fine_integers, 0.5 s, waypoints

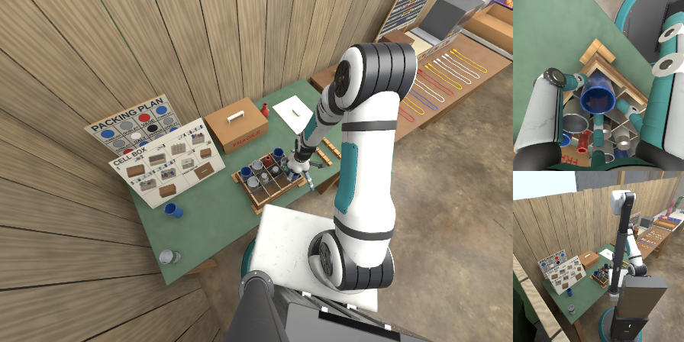R 440 115 94, 0 0 -100, -56 83 0, 62, tips 0 -39 146, 112 -36 130, 23 32 146, -23 31 147, -111 -36 130. Base. Camera 2 203 965, 41 10 -90, 24 -97 0
44033,11543,9432,9114,-30019,-11,6182,0,-3905,14638,11155,-3631,13014,2286,3151,14630,-2274,3137,14689,-11111,-3618,13024,0,0,0

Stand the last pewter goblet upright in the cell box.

43797,12070,12598,9114,-30021,-10,6908,0,-4303,14638,11249,-3653,12914,2488,3453,14630,-2529,3441,14630,-11232,-3649,12971,0,0,0
